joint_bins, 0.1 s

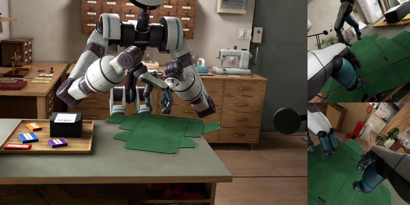R joints 73 28 -32 101 70 -87 -26, 736 -68 962, 3 4 -100, 32 95 5, 40, tips 21 28 153, 30 88 155, 6 88 154. L joints 45 25 -34 137 12 -87 29, 584 23 908, 24 -9 -97, -91 34 -26, 40, tips 21 -28 153, 30 -88 154, 6 -88 155. Torso joints 434. Base. Camera 2173 -510 1361, -93 27 -24, 27 96 6

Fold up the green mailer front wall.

115 137 138 143 130 135 129 88 128 128 128 128 128 128 128 128 128 133 130 131 122 141 130 121 87 128 128 128 128 128 128 128 128 128 128 128 128 128
